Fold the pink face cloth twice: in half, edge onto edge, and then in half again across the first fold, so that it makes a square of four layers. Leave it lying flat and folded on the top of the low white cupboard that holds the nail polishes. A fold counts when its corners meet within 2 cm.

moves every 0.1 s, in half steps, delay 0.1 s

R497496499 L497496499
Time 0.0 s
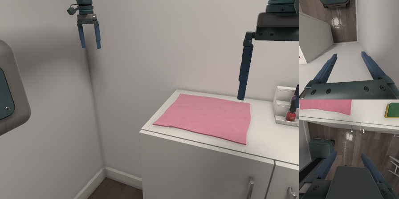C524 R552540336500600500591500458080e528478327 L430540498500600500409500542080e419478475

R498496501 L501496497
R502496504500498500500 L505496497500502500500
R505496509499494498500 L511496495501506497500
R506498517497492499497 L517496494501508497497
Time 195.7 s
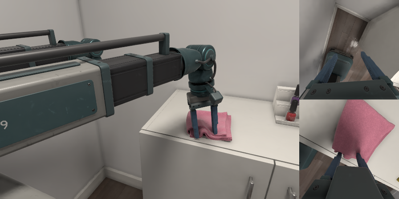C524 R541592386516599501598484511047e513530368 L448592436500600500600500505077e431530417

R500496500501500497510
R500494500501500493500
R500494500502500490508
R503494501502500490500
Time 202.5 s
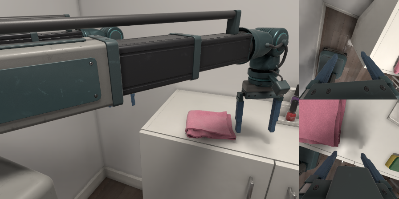C524 R572582376506600499599494488079e547519363 L474582423506600499600494497077e450519407

R496496505501512497500 L574496460498508492500
R496496502499508498500 L577496461498508492500
R496496502499506498500 L578496460499506494500
L578496460501506493500
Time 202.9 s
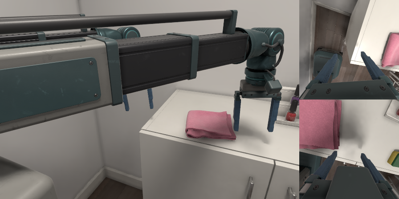C524 R572582377507600499598493479079e546519364 L491582414511599498599489492077e463519401

L577494461500508491500
L573494463498508492500
L573494463499506494500
L569494464499506494500
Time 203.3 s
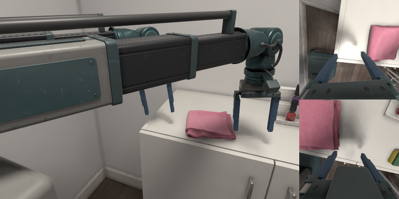C524 R572582377508600499597492478079e545519365 L509582405516599497598484487077e476519395

L563494465499506494500
L560494467499506494500
L557494471499504494500
L550494474500504496500
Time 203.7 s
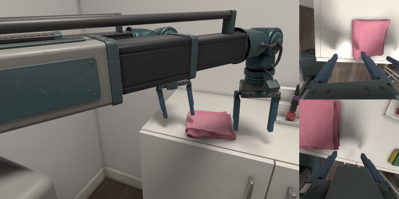C524 R572582377508600499597492478079e545519365 L524581398520598496596480482077e488519390

L542494476500504496500
L535494480500504496500
L528494484
L519496488499502498500
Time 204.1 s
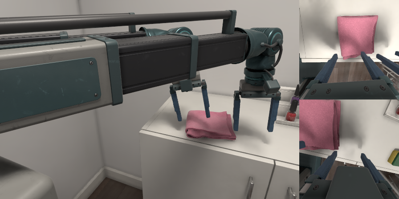C524 R572582377508600499597492478079e545519365 L534581393522597495595477479077e496519387

L510496493
L503496496
hold
hold
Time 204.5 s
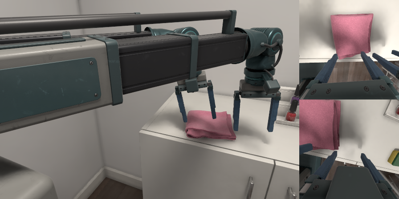C524 R572582377508600499597492478079e545519365 L537581391523597494595476479077e499519386

hold
R499496498 L500496500
L502496499
L504496498
L504496498
hold
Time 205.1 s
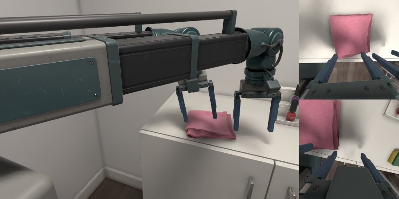C524 R572582377508600499597492478079e546519364 L538581391523597494595476479077e500519386

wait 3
L497498499
R497506499e500510500 L497506499e499510498
R497520499e500524500 L497520499e499524498
R499530498e502534499 L497530499e499534498
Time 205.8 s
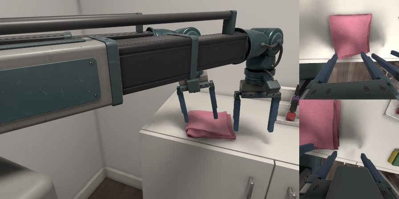C524 R572583377508600499597492478079e546520364 L538581391523597494595476479077e500520386

R500526500e502530499 L499526498e500530500
R497512499 L499512498
R497500499 L497500499
hold
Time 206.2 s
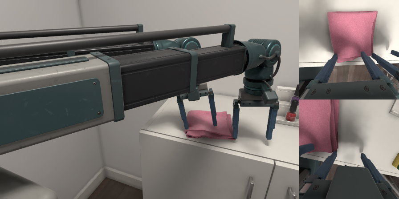C524 R572589377508600499597492478079e546526364 L539587391523597494595476479077e500526386

hold
L497492499499500494500
L497490499499500489500
L496488500498500487500
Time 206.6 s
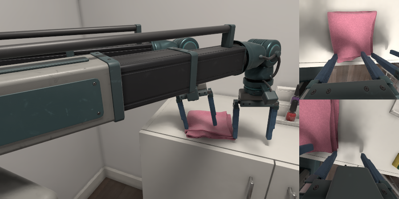C524 R572589377508600499597492478079e546526364 L538587391526596494594474479077e499526386

L497486499497500486500
L496486500497500486500
L496486500498500487500
L497490499498500492500
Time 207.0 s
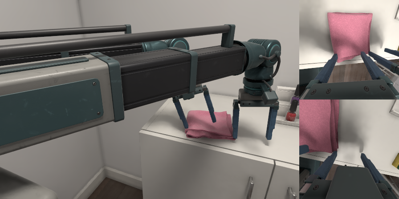C524 R572589377508600499597492478079e546526364 L538585391535593492591464479077e493526386

hold
hold
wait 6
R497498499 L497498499
R497500499 L497500499
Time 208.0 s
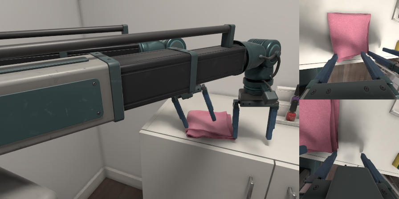C524 R572589377508600499597492478079e546526364 L538584391537592492590462480077e491526387

R497502499 L497502499
R497504499 L497504499
R497504499 L497504499
R498504501 L497504499
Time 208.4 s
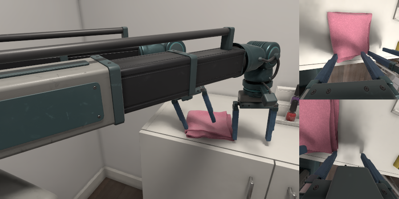C524 R572590377508600499597492478079e546527364 L538586391537592492590462480077e491527387

R498502501 L499504498
R499502498 L500502500
R499500498 L498500501
L497498499
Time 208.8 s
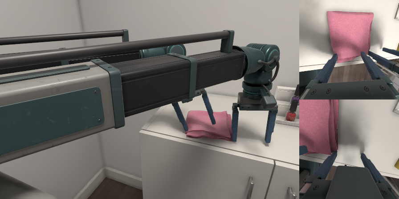C524 R572592377507600499597493478079e546529365 L538587391537592492590462480077e491529387

hold
hold
L497498499501502502500
L496500500
L494500501500500504500
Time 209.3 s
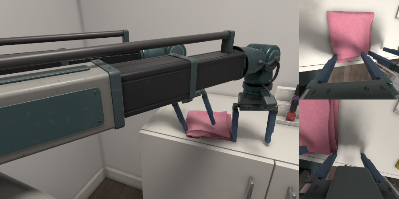C524 R572592377507600499597493478079e546529364 L538587391536593492590463479077e491529387

L494502501501500506500
L496504500502500508500
L496504500502500508500
L496504500502500508500
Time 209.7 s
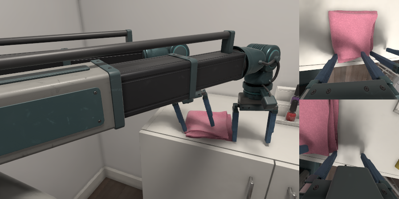C524 R572592377507600499597493478079e546529364 L537589391531595492592468478077e493529387

L496504500502500508500
L496502500502500508500
L496502500503500505500
L498500501502500504500
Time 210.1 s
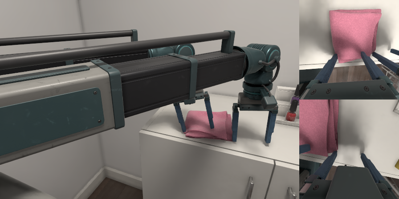C524 R572592377507600499597493478079e546529364 L537590391525597494594474478077e497529386

hold
hold
hold
L496498500
L494498501
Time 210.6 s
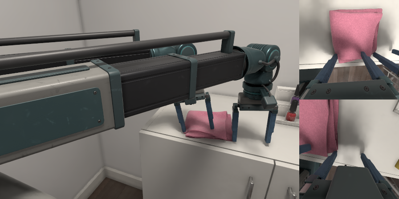C524 R572592377507600499597493478079e546529364 L537590391524597494594476478077e498529386

L492496502
L492496502
L492496502
L494496501
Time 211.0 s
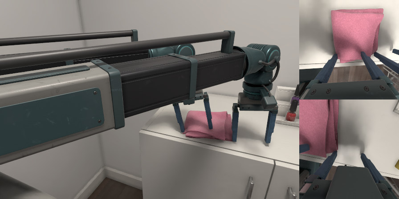C524 R572592377507600499597493478079e546529364 L535590392524597494594475478077e497529386

L494496501
L492496502
L492496502
L493498499
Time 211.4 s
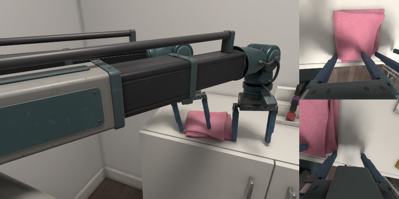C524 R572592377507600499597493478079e546529364 L534590392524597494594475478077e496529386

hold
hold
hold
L496492500498500492500
R499498498498500501500 L494488501496500484500
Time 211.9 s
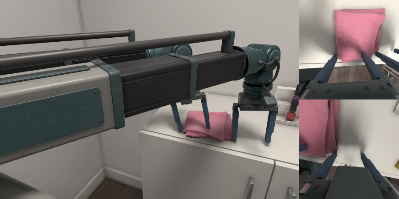C524 R572592377507600499597493478079e546529364 L534590392524597494594475478077e495529386

L494484501494500480500
R499496498501500502500 L496480500495500478500
L498478501496500479500
L499478503494500480500
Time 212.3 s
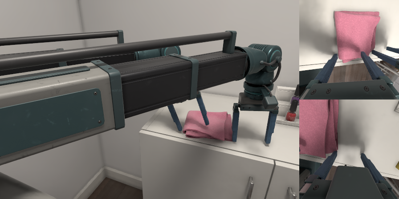C524 R572592377505600499597495478079e547529364 L533587392537592491590462479077e486529388

L503482501496500484500
R497496499 L506486499499500489500
L510492497
L508498498501500502500
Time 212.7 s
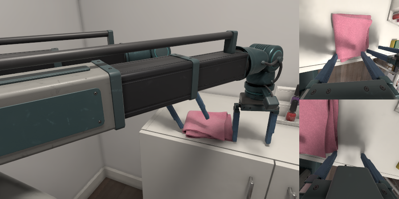C524 R572592377505600499597495478079e547529364 L534584392547587489585451480077e481529389

L505504497502500508500
L501510497502500513500
L499512498503500514500
L499512498504500516500
